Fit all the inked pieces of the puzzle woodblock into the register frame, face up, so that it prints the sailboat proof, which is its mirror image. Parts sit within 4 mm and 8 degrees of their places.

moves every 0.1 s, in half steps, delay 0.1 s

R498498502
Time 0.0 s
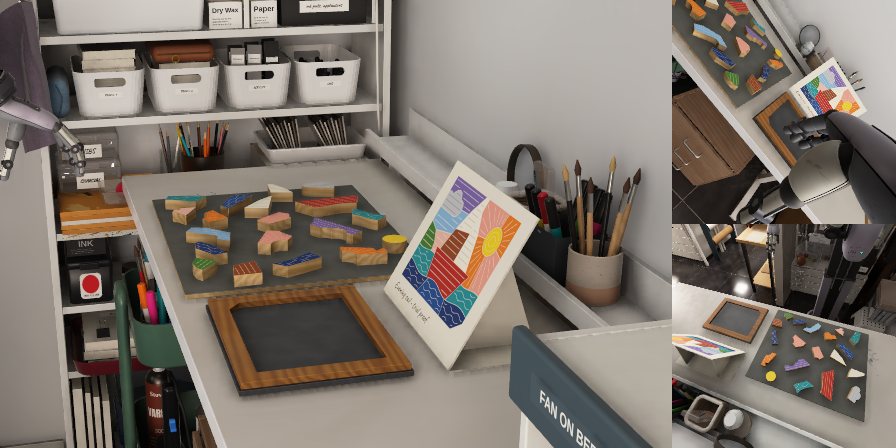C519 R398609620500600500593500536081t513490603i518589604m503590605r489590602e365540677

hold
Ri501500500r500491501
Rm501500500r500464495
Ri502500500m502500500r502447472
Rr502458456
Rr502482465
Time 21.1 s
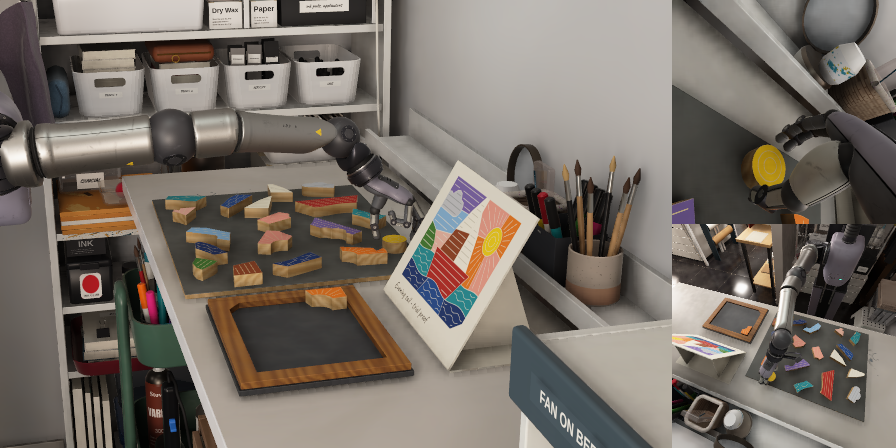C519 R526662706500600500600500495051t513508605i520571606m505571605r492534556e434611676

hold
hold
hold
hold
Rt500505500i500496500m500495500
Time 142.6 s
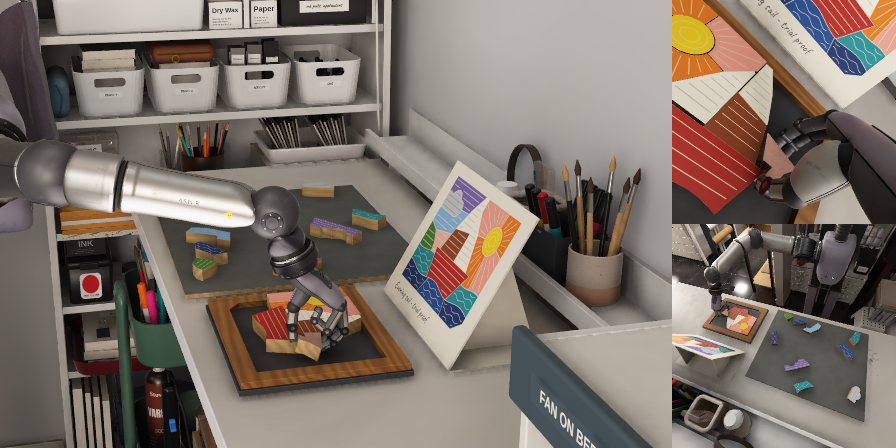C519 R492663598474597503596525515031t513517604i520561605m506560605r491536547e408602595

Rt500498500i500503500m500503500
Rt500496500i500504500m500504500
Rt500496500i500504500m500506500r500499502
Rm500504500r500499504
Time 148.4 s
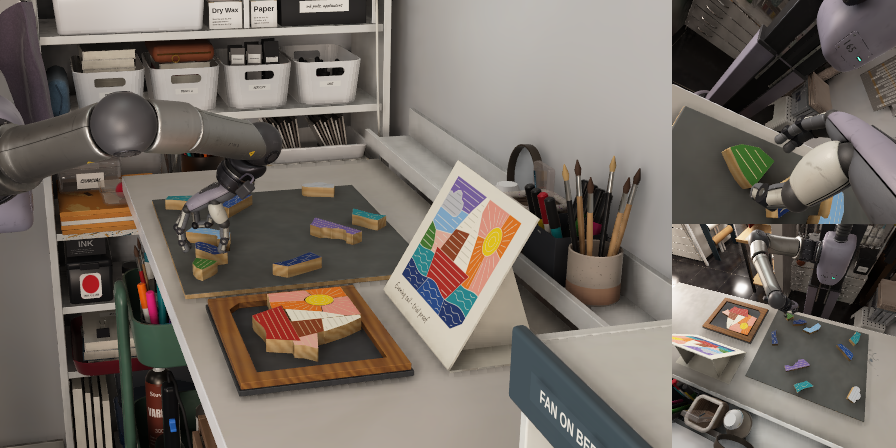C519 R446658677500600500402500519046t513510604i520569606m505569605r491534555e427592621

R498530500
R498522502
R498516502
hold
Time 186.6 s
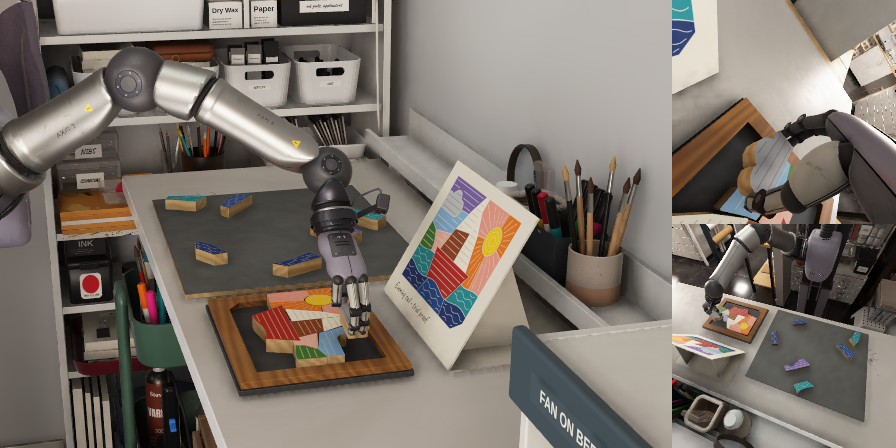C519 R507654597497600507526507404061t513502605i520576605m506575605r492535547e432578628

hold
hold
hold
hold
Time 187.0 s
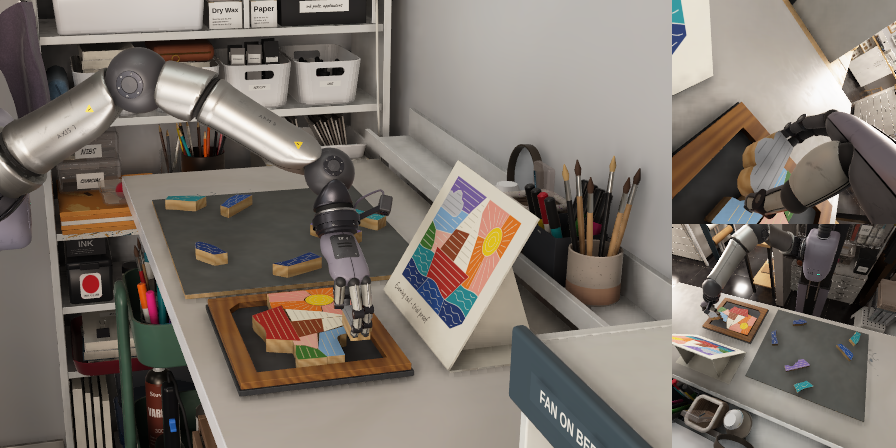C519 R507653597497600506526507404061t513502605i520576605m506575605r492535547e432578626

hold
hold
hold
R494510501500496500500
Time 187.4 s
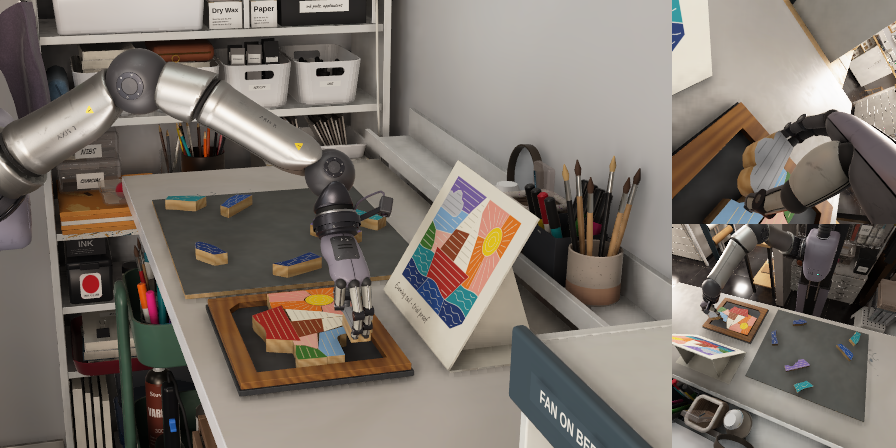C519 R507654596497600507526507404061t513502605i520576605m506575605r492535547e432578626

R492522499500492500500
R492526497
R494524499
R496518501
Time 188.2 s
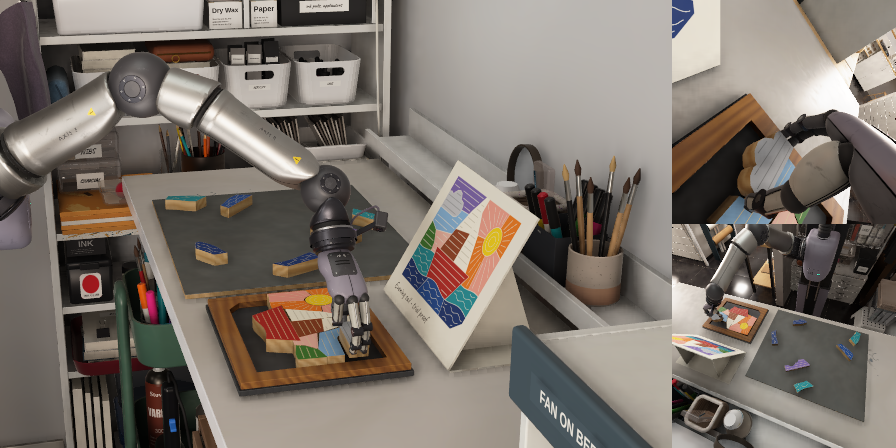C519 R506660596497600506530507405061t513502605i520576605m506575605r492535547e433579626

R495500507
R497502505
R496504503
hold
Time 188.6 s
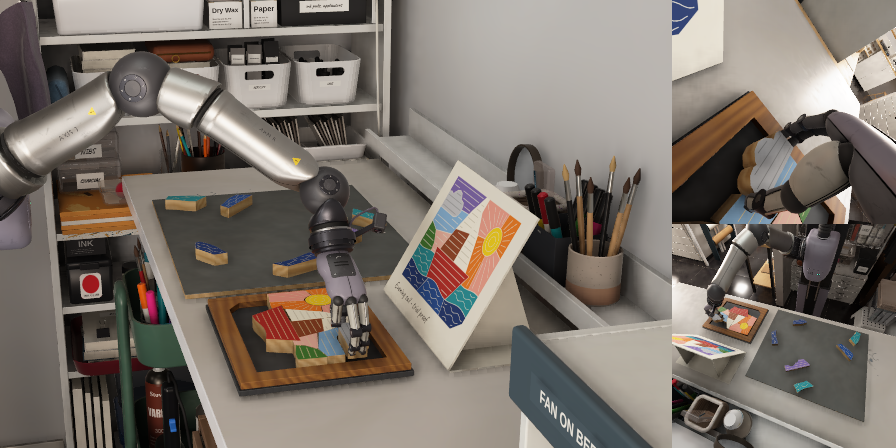C519 R506660596497600506530507405061t513502605i520576605m506575605r492535547e433579626

R498502500
R498500500
hold
hold
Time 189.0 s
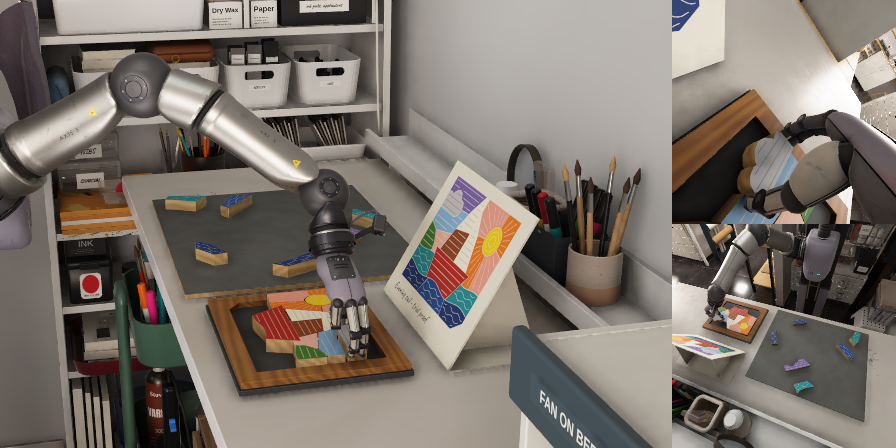C519 R506661596497600506530507405061t513502605i520576605m506575605r492535547e434579627

Rt500509500i500496500m499496499r500501500
Rt500503500i500499500m500499500
Rt500499500i500501500m500501500r500499500
Rt500498500i500502500m500502500r500499500
Rt500497500i500503500m500503500
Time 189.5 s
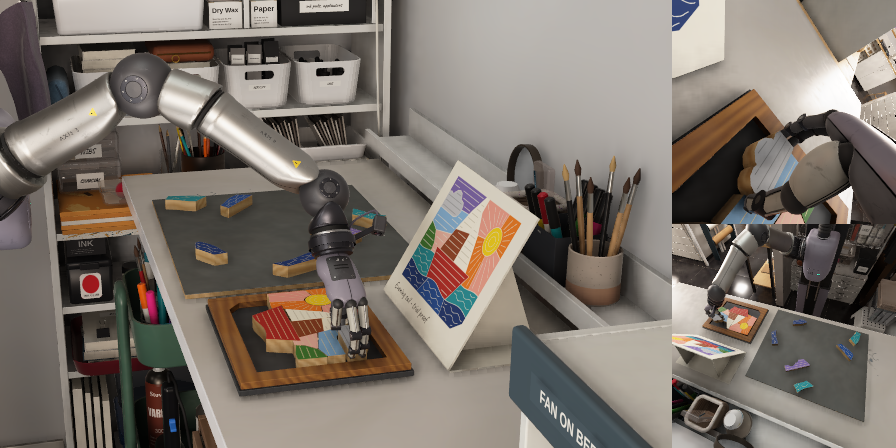C519 R506661596497600506530507405063t513500604i520577605m505576605r492536547e434580626

Rt500496500i500504500m500504500
Rt500498500i500504500m500505500r500499503
Rt500499500r500499505
hold
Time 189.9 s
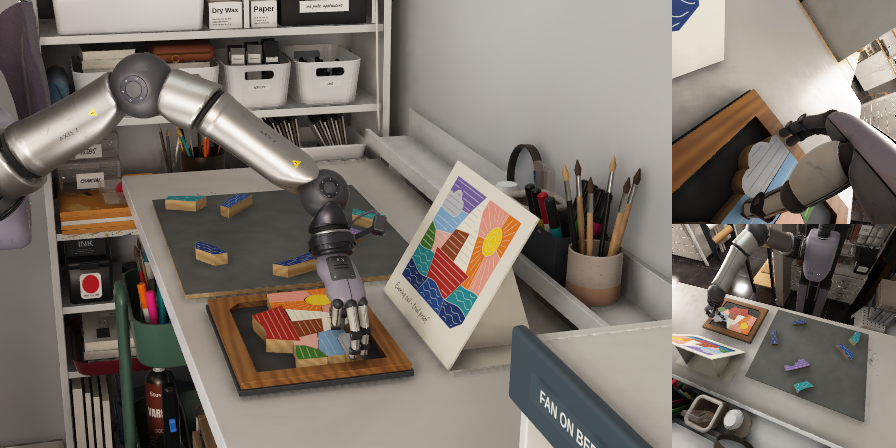C519 R506661596497600506530507405072t512496604i520581605m505581605r492535548e434579626

Rr500500505
hold
hold
R498484502t500509500i500491500m500492500r500500501
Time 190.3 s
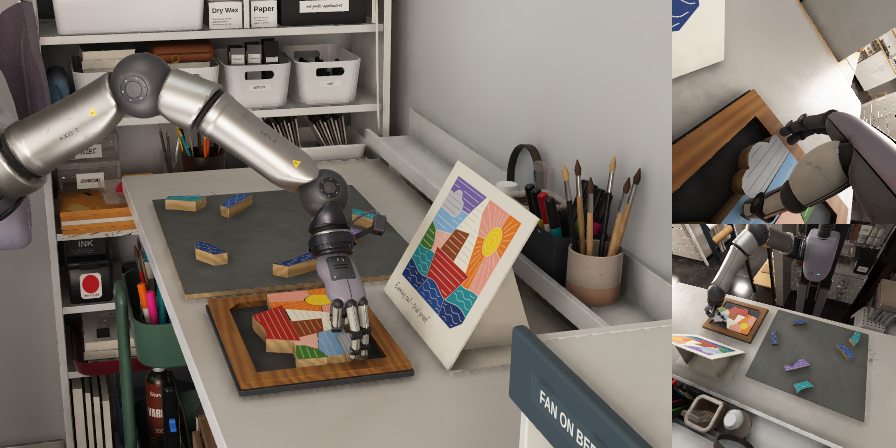C519 R506661596497600506530507405073t512496604i520582605m505582605r492534554e434579626

R496468503t500513500i500487500m500488500r500500501
R497454508500496500500t500512500i500488500m500488500
R495450519500490500500t500511500i500489500m500488500
R495454547500478498500t500504500i500498500m500498500
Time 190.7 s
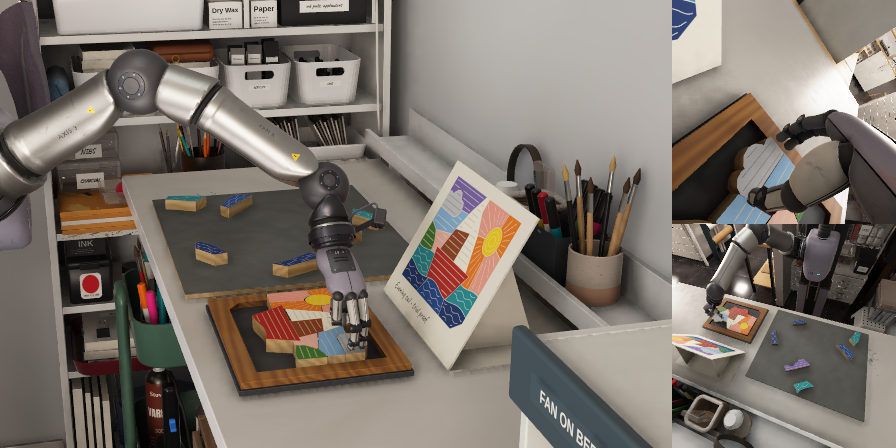C519 R506658597497600506530507405051t512508604i520570605m505572605r492534555e432578626

R493462578499462496500t500502500i500498500m500498500
R491476619499444496500i500499500m500499500e462454534
R489486651499428494500t500505499i500496499m500495499r500500499e461456538
R488494669499420494500t500501500i500499500m500499500r500499500
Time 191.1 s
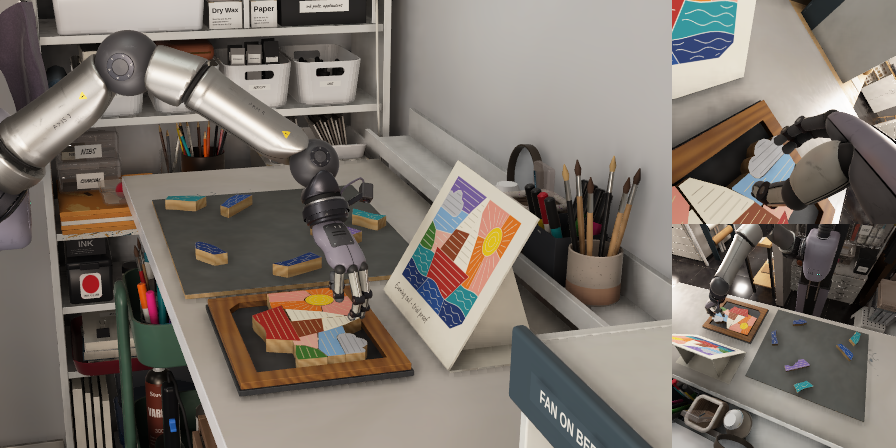C519 R505652607497600506547506412042t513512604i520566605m505567605r492534555e428571630

R487496678499414494500t500505500i500497500m500498500r500500499
R488498682499414496500t500501500i500499500r500500501
R486498682501412496500t500503500i500498500m500498500r500501500
R486498682501412496500t500499500i500501500m500499500r500500501
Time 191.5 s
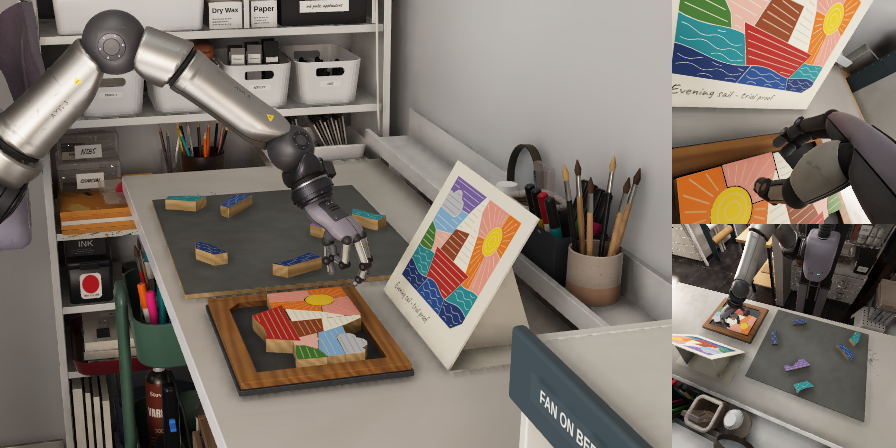C519 R504651635498600504582504442034t513516604i520563605m505564605r492534555e422566637

R488498682499412496500e503504510
R488498682499412496500i500501500m500501500e514514502
R488498682499414496500e528526496
R488498682499414496500
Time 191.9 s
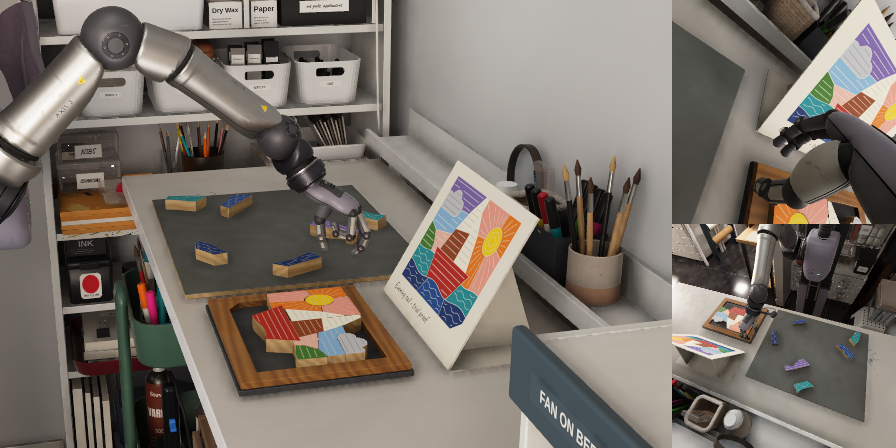C519 R502651664498600502599502488035t512516604i520564605m505563605r492534556e422566640

R490496681501414496500
R490496681502412498500
R489498677500414498500
R491500663500420498500
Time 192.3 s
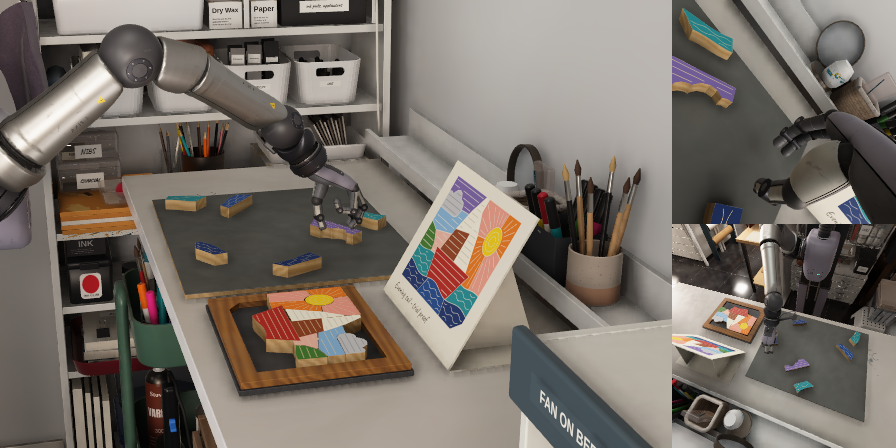C519 R501651694499600501593501536036t512515604i520564605m505564605r492534556e429573641

R492504643500430498500
R494510610502446500500
R495512576502462500500
R496510543502478500500
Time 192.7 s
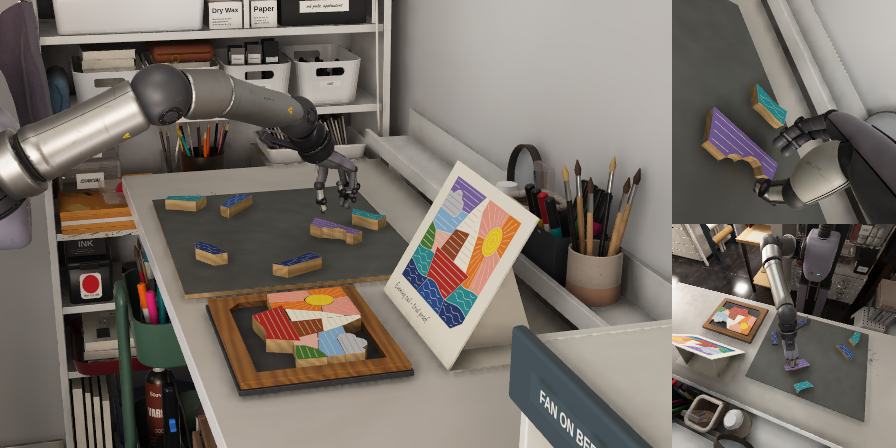C519 R499652718500600499571501571036t512515604i520564605m505564605r492534556e437589647

hold
hold
hold
hold
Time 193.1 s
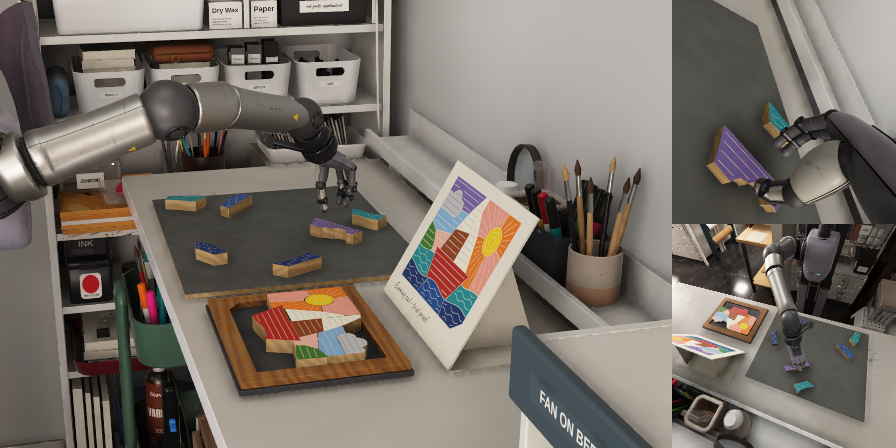C519 R499653723500600500564500577036t512515604i520564605m505564605r492534556e438594649

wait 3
R498498498
hold
hold
R498498500
hold
hold
R498516500
R498532500
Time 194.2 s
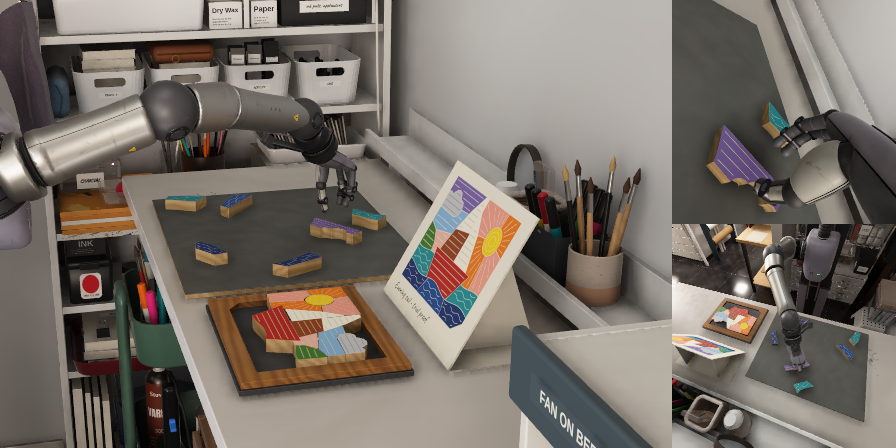C519 R499653723500600500564500577036t512515604i520564605m505564605r492534556e438594649

R498542500
R498542500
R498536500
R498530500
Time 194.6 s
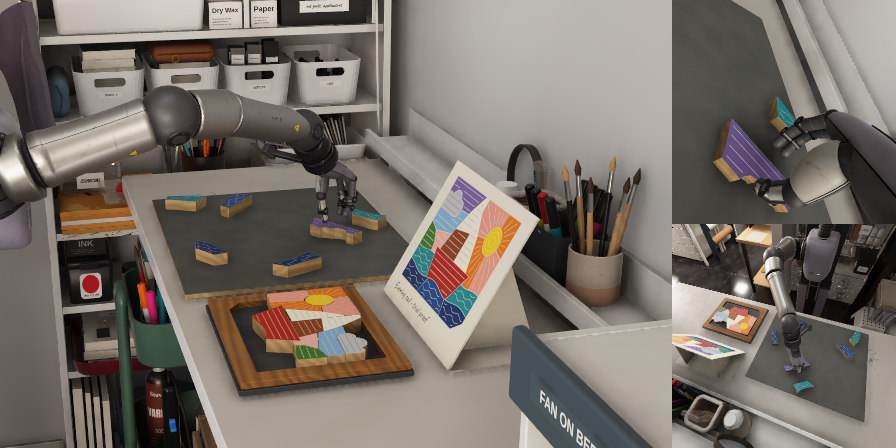C519 R499659723500600500564500577036t512515604i520564605m505564605r492534556e439596650

R498522500
R498516500
hold
hold
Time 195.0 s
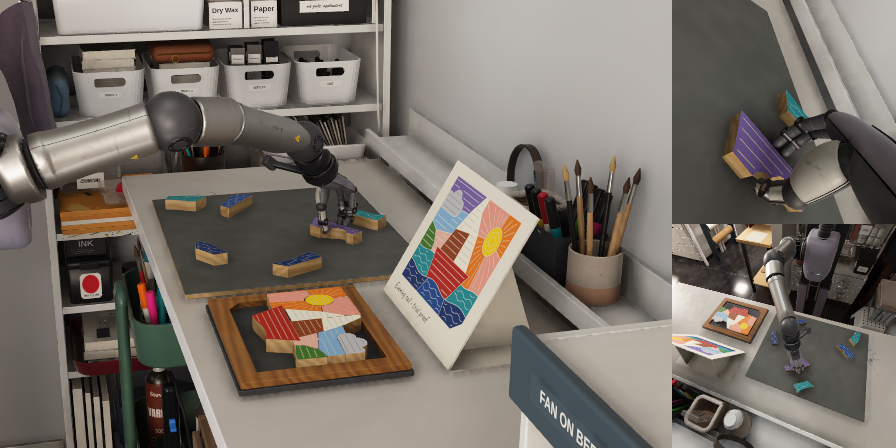C519 R499663723500600500564500577036t512515604i520564605m505564605r492534556e439598650

hold
hold
Rt500505500i500495500m500495500
hold
Rm500495500
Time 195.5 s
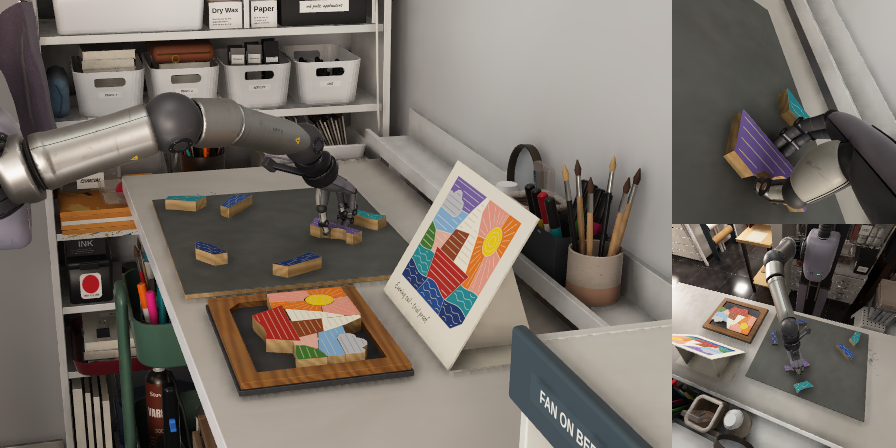C519 R500664723500600500564500577031t513518604i520561605m505561605r492534556e439599650

Rt500504500i500496500m500495500
Ri500496500m500495500
Rt500501500i500496500m500495500
Rt500503499i500499499m500499499r500500499
Rt501508498i499498499m500498498r500500498
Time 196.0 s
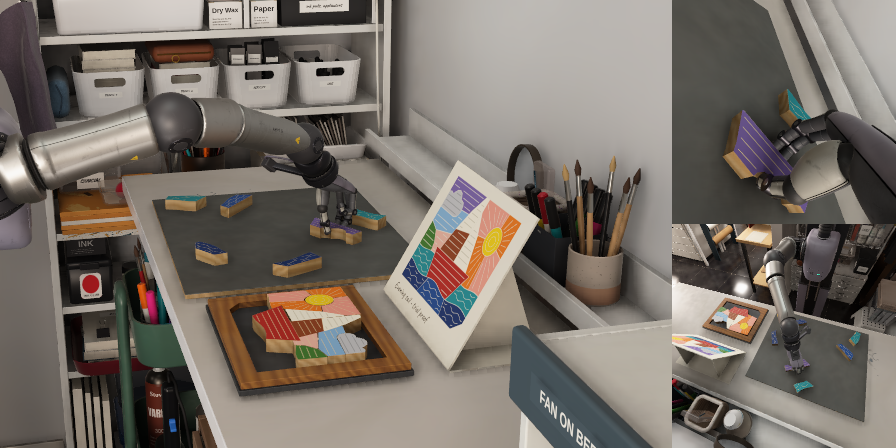C519 R500664723500600500564500577024t513520605i520557605m505556606r492534556e439598650

Rt501513497i499497499m500496498r500500497
Rt501511497i499496499
R498492500t501510498i499495499r500500498
R498480500m499494498r500500498
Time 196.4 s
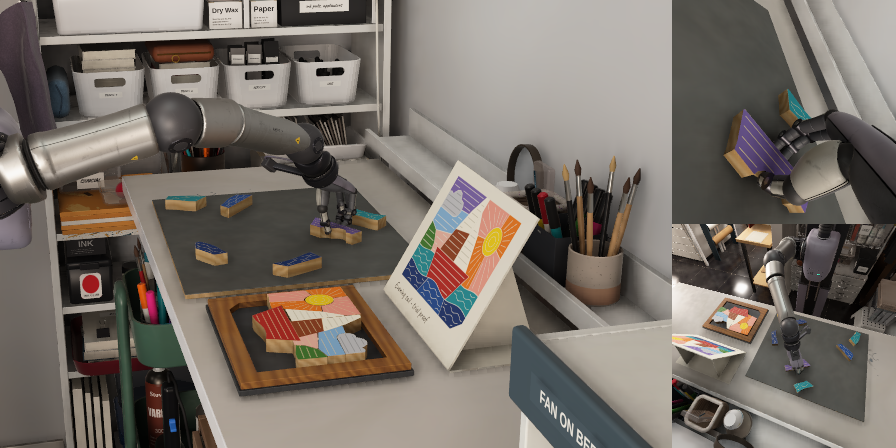C519 R500664723500600500564500577022t513522604i520557605m506557605r492534553e439598650

R498466498r500500498
R499458492r500500498
R500452472500504500500e500472470
R504450445498508500500t500510498i500495499m500495499r500500498
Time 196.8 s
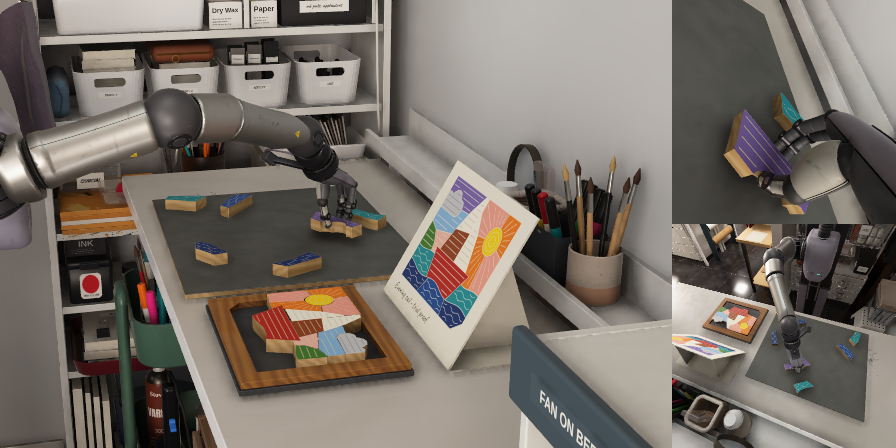C519 R500660723500600500564500577022t513522604i519557605m505556605r492534551e439596650

R509456410498512500500
R512468375498518500500
R515482350498520502500m500495498r500501498
R515492338498522502500
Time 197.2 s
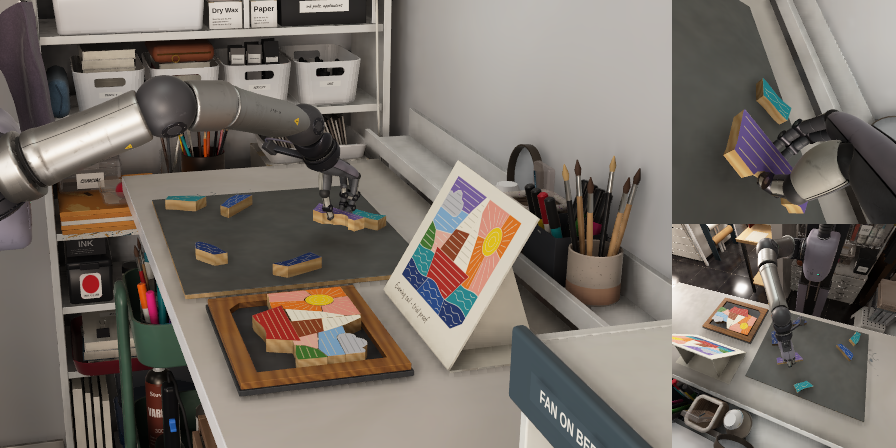C519 R501653711500600499568500573022t513522604i520557605m505556605r492534549e438589640

R517496334496524503500e482470389
R517498334496524503500
R517498334496524503500r500501500
R517498334496524503500
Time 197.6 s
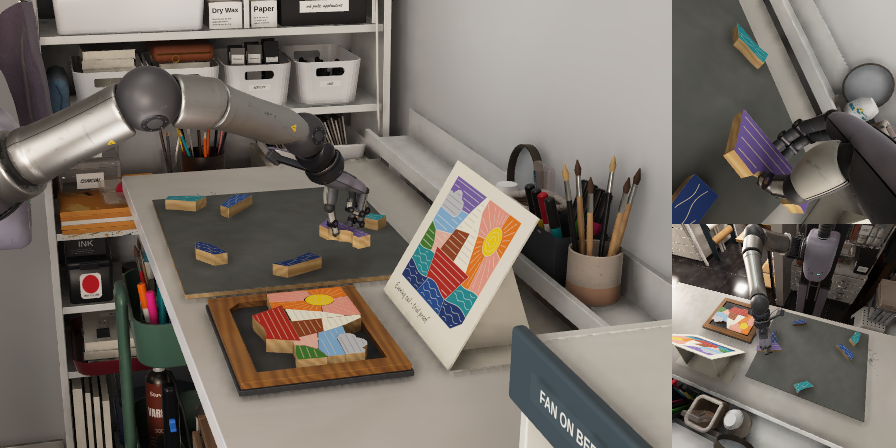C519 R504652684499600498577502564022t513522604i520557605m505556605r492535547e435583622

R517498336496524501500
R517498336496524501500
R517498336496522501500e467514414
R517498336496522501500e468522416
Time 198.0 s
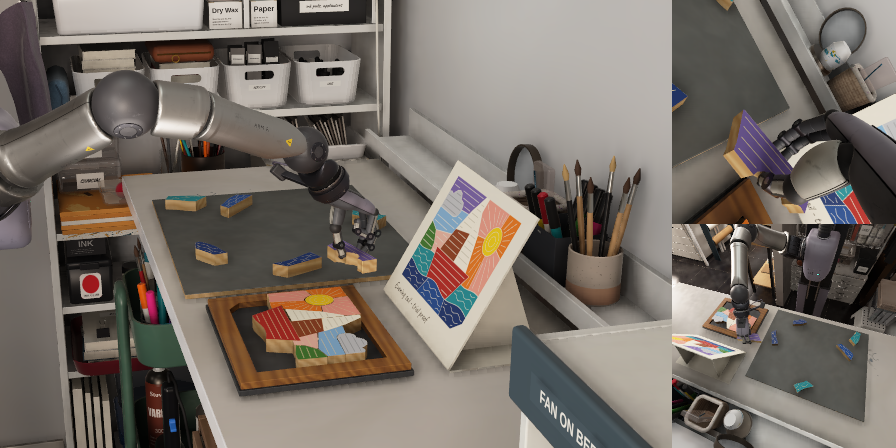C519 R508652657498600497585503553022t513522604i520557605m505556605r492536547e430582607

R517500334496524501500e469528422
R517500334496524501500
R516504342496522501500
R514508357496520501500
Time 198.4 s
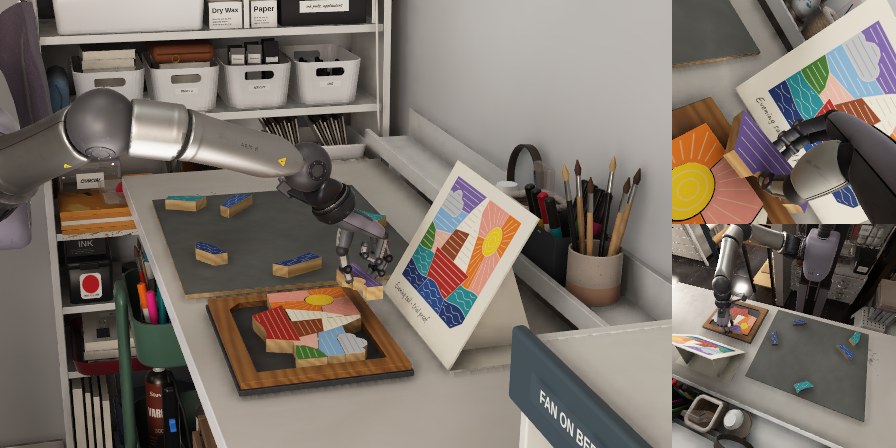C519 R511652629497600496591504541022t513522604i520557605m505556605r492536547e425586593

R511510381496518501500
R510512412
R506510445498508500500
R502506471
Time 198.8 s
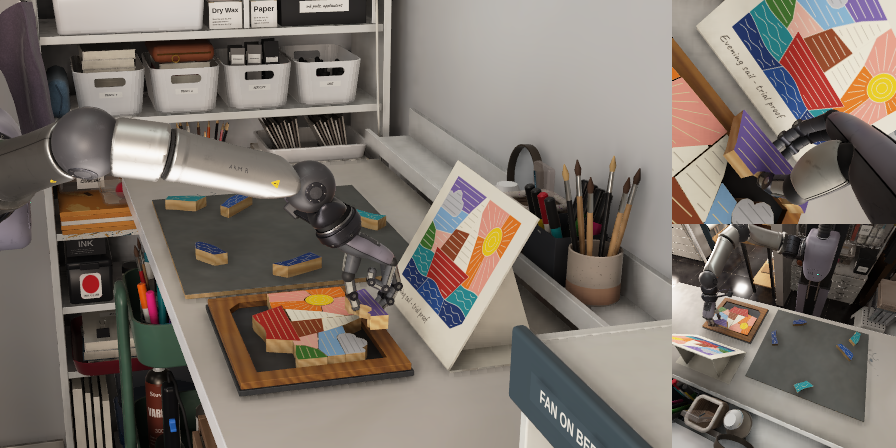C519 R513654608496600495595505532022t513522604i520557605m505556605r492536547e423590587

hold
hold
hold
hold
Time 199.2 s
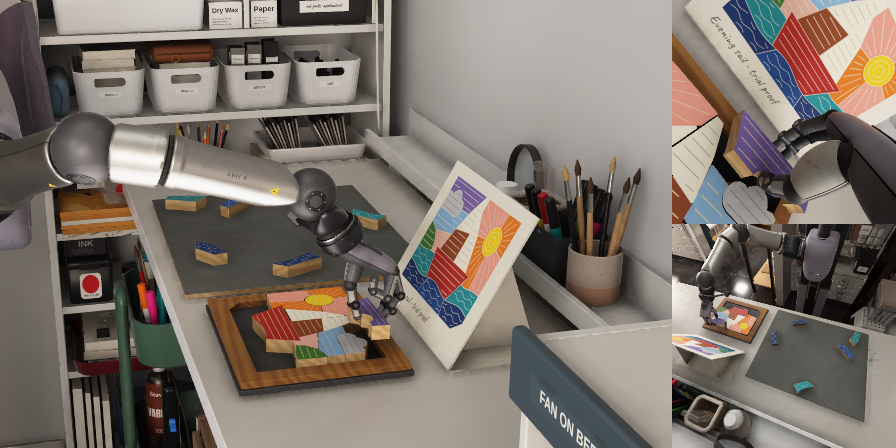C519 R513655605496600494595505530022t513522604i520557605m505556605r492536547e422591586

R498504502500498500500t499511497
R500508502502498500500
R500514502
R498514500
R498514502500498498500
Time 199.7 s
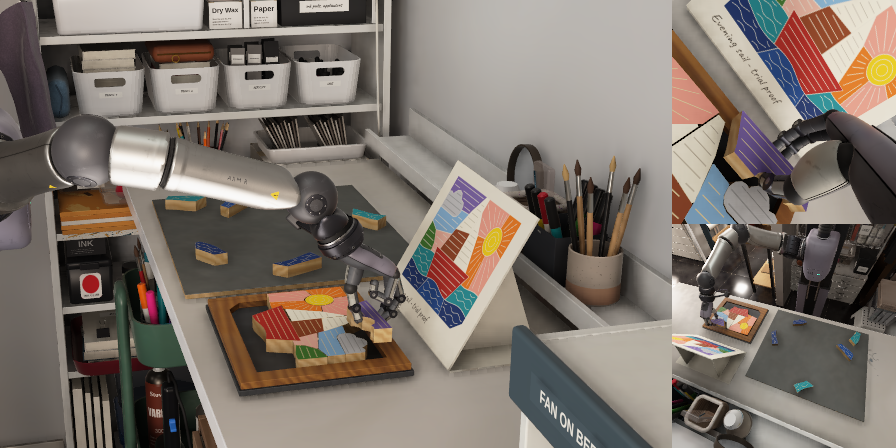C519 R514657605496600495595505531022t511522604i520557605m505556605r492536547e423592586

R496514503
R494512501
R490506499500500500500t502510497
R490502497
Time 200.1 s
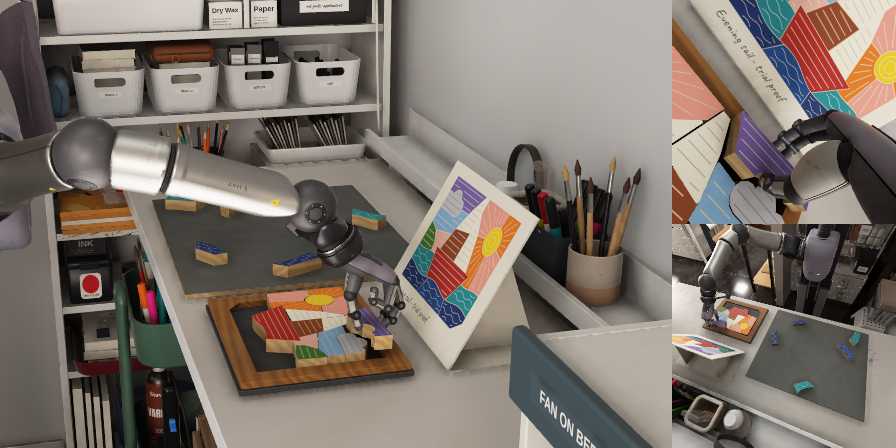C519 R513659605497600495595505531022t511522604i520557605m505556605r492536547e423593586

R490500497
R494502499
R496504501
R498504502
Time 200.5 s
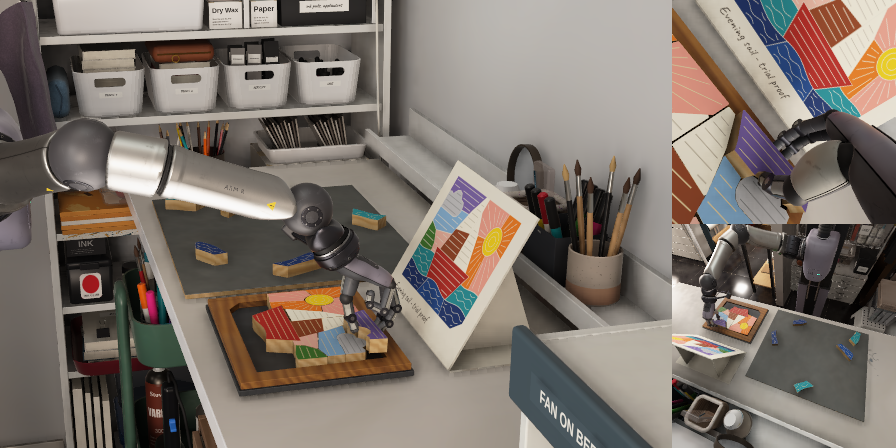C519 R512660604497600495595505531022t512522604i520557605m505556605r492536547e422593585

R498504502
hold
hold
hold
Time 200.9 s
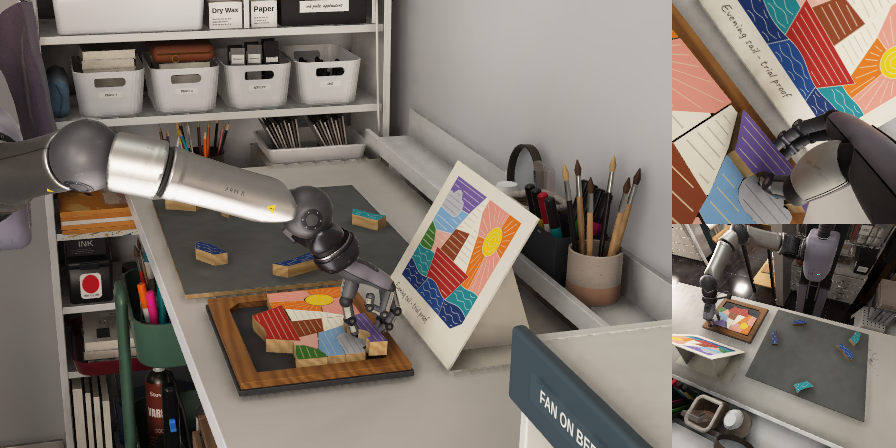C519 R512661604497600495595505531022t512522604i520557605m505556605r492536547e422593585

Rt500507498i500496499m500496498
Rt500503500i500499500m500499500
Rt500499500i500501500m500501500
Rt500498500i500502500m500502500
Rt500497500i500504500m500503500
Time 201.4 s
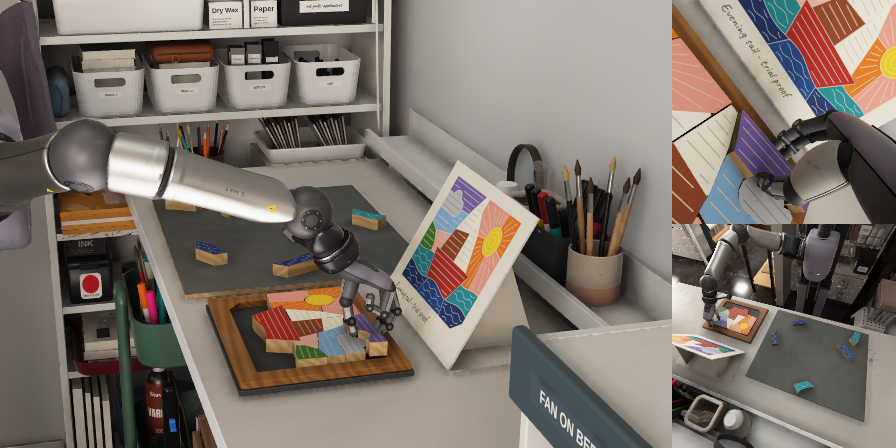C519 R512661604497600495595505531024t512521604i520558605m505557605r492536547e422593585

Rt500497500i500504500m500504500
Rm500504500r500499503
Rt501498500m500503500r500499504
Ri500501500r500499505
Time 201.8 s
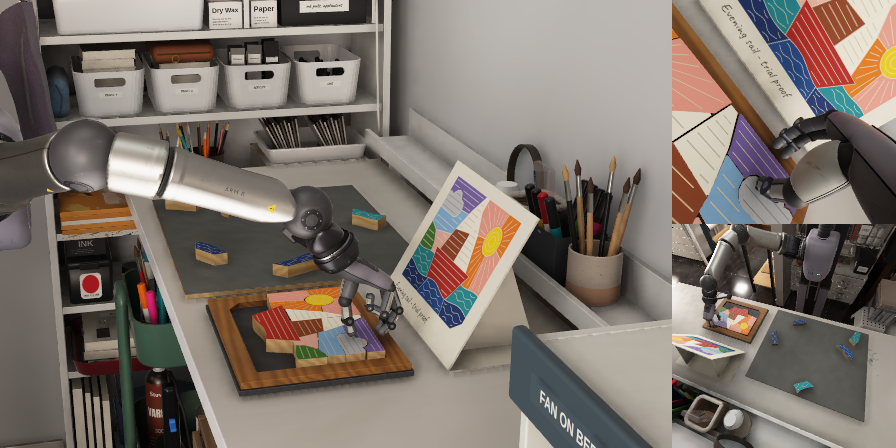C519 R512661604497600495595505531031t512518604i520562605m505561605r492535548e422593585

Rr500499505
Rt500499500
hold
Rr500500501
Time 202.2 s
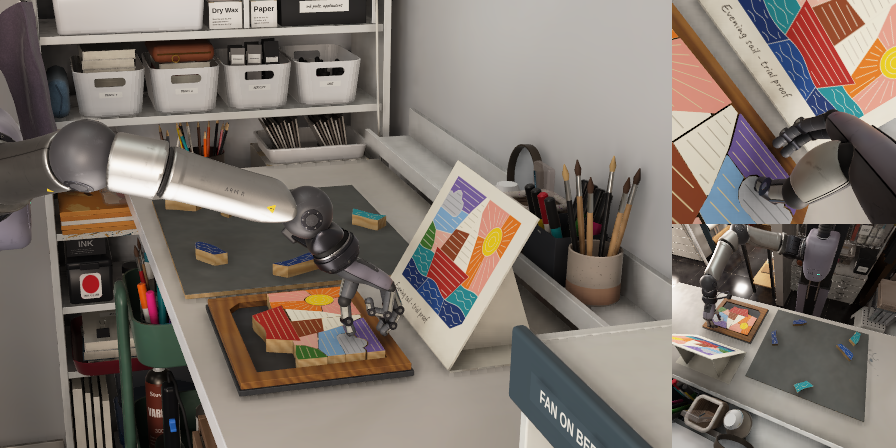C519 R512661604497600495595505531034t513516604i520563605m505563605r492534554e422593585

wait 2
R498482502t500494500i500506500m500506500
R496466503
R495454507500498500500
R488452518500496500500
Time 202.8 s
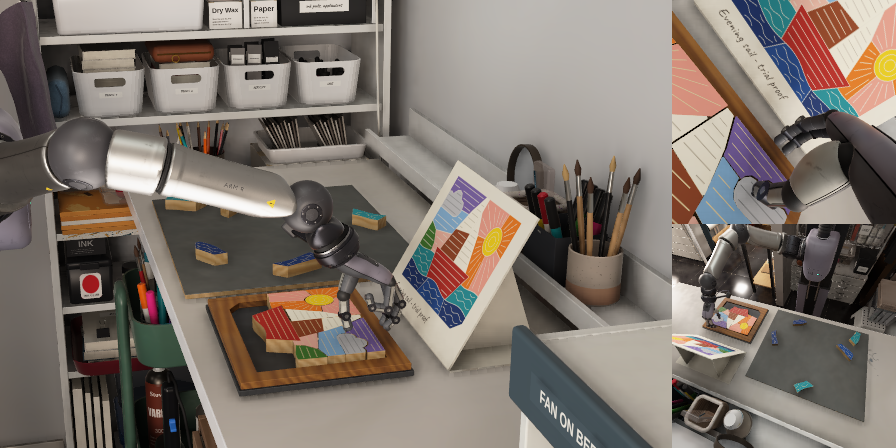C519 R512658604497600495595505531044t513511604i520568605m505568605r492534555e422593585

R478458542500492500500e485484494
R463466568500486500500
R446478603502478500500
R432488629502472502500
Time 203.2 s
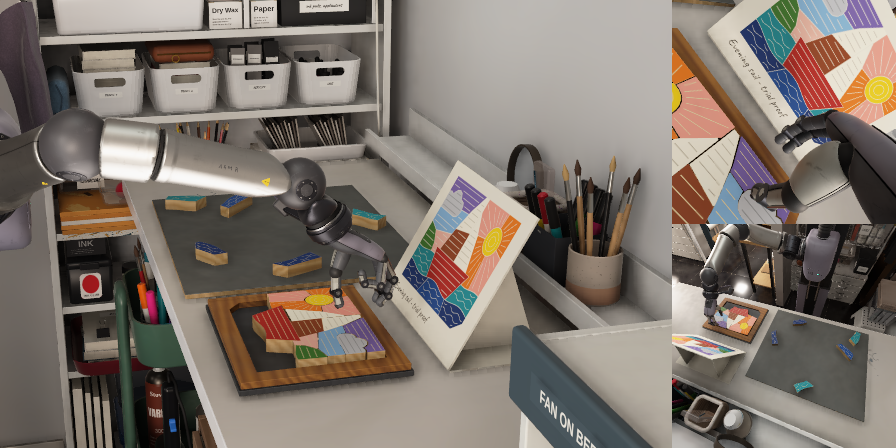C519 R509652611497600495593505536046t513510604i520568605m505569605r492534555e420590584

R422494647502468502500
R417498653502468502500e497464523
R415498656502468502500e502464530
R415498656504466501500
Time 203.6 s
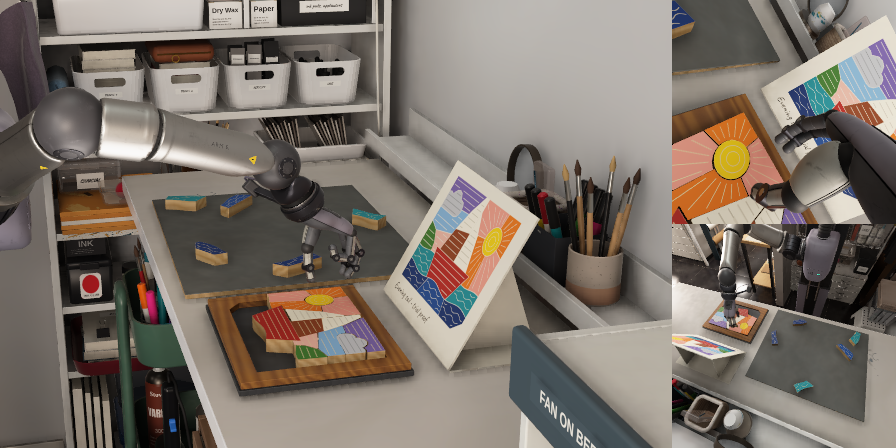C519 R497651634497600495586505552046t513510604i520568605m505569605r492534555e418583587

R415498656504466499500
R415500656502466500500
R415500656502466500500e522464572
R415502656502466502500
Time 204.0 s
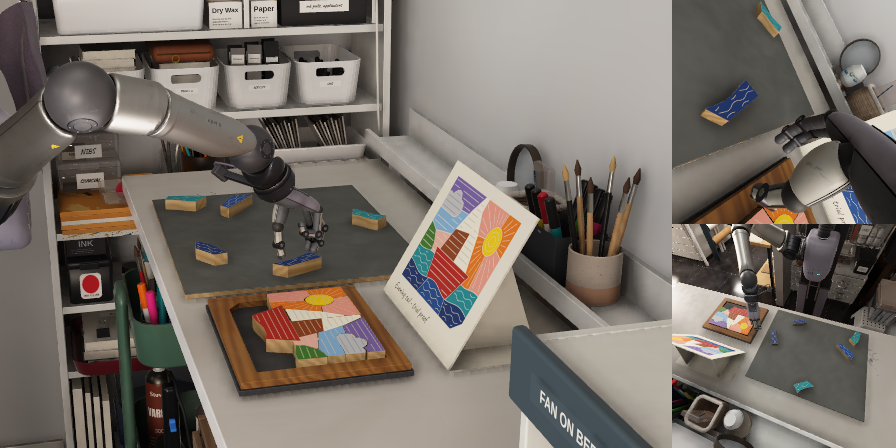C519 R484651659498600496574504567046t513510604i520568605m505569605r492534555e419577595

R415502656504466501500
R415502656504466501500
R415500658504466501500e522482598
R415500658502466500500e521490602
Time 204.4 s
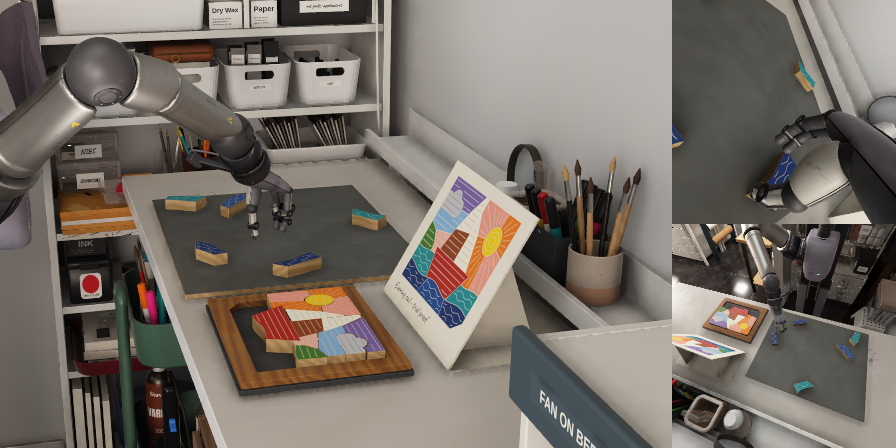C519 R471651685499600497560503580046t513510604i520568605m505569605r492534555e423571609

R415500656502466500500
R415500656502466500500
R415500656502466500500
R415500658504466499500
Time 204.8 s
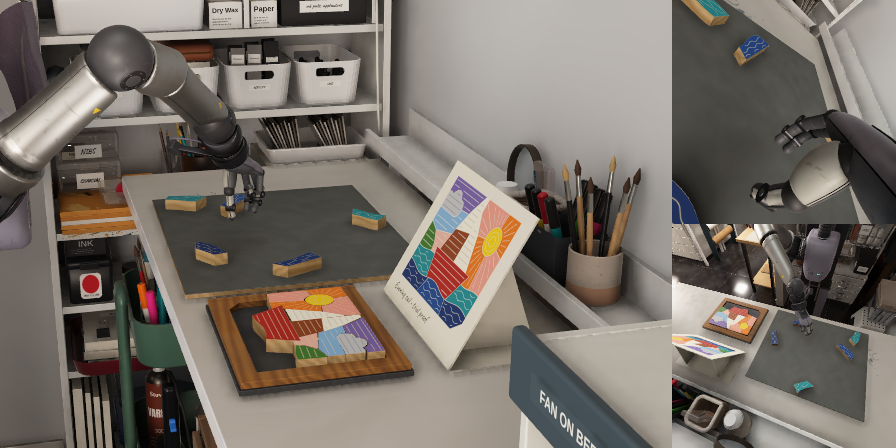C519 R457651710499600497544503590046t513510604i520568605m505569605r492534555e426570626

R415500658504466499500
R415500656504466499500e510542610
R415498656502468500500e508552610
R417500653502468500500e500560611
